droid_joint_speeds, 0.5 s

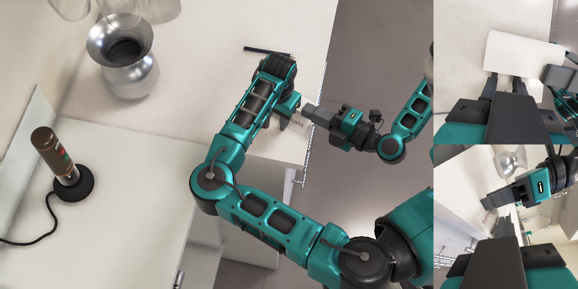R joints 78 19 -121 119 154 83 -146, 448 38 953, 90 42 -10, 17 -14 98, 2. L joints 82 28 -86 90 83 -90 -4, 483 103 923, 0 0 -100, -91 -42 0, 35. Torso joints 203. Camera -94 521 2168, 42 -19 -89, -51 -86 -6

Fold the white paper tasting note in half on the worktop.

[0.00, -0.12, -0.10, -0.08, 0.02, 0.05, -0.22, 1.00, 0.00, 0.00, 0.00, 0.00, 0.00, 0.00, 0.00, 0.63, 0.000]
